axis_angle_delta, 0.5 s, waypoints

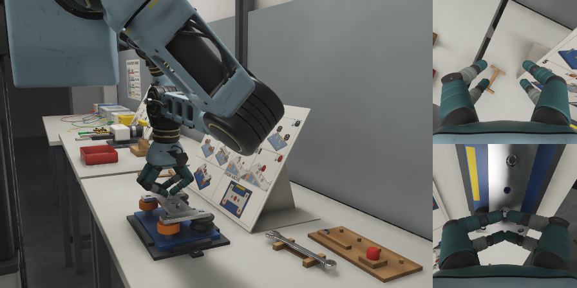R 242 81 65, -2 8 -100, -99 -13 1, 3, tips 19 -10 108, 19 10 109, -19 6 108, -19 -6 108. L 397 429 225, 42 20 -88, 42 -91 0, 56, tips 19 36 131, 19 -36 131, -19 -36 131, -19 36 131. Base. Camera -11 -735 353, 42 89 -19, 90 -43 0

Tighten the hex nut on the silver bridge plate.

right position: 2.1 -1.0 -0.2; rotation: 0.00 0.00 -1.00 71.1; gripper: 0.0; thumb: 0.0 0.3 -0.2; index: 0.0 -0.7 -0.4; middle: 0.0 -0.3 -0.2; ring: 0.0 0.4 -0.3
left position: 0.0 0.0 0.0; thumb: 0.0 0.0 0.0; index: 0.0 0.0 0.0; middle: 0.0 0.0 0.0; ring: 0.0 0.0 0.0
base: 0.0 0.0 0.0
